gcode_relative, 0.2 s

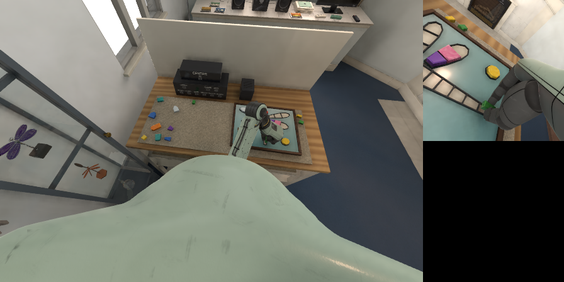R 507 -256 56, 0 0 -100, -9 -100 0, 0, tips 19 42 149, 22 69 150, 8 54 76, -14 51 68. Camera 94 7 746, 47 5 -88, 12 -99 0

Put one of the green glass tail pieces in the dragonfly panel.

G91 G1 X-0.7 Y0.1 Z-7.1 A0.0 B0.0 C0.0 S0.0
